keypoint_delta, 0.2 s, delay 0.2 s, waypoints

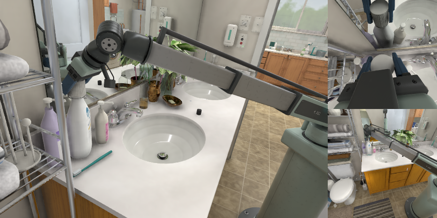R -266 235 600, -61 76 23, 36 0 93, 56. Camera 480, 5 43 90, 99 -11 0

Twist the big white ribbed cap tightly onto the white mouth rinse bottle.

R479504472525502593573503534
